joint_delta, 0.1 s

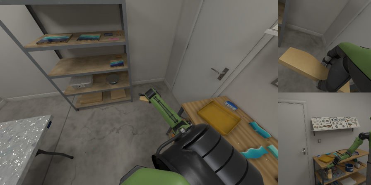R joints 9 32 93 -80 57, 502 -438 945, 1 -2 -100, 56 -83 2, 33, tips 16 22 124, 24 70 125, 7 70 125, -11 43 55. Torso joints 847. Base. Head -34 46. Camera 121 -46 1603, 57 -39 -72, -56 -83 0

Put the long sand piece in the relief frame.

R498501504499502485t503528491i498486496m499486496r500500500 B474500499
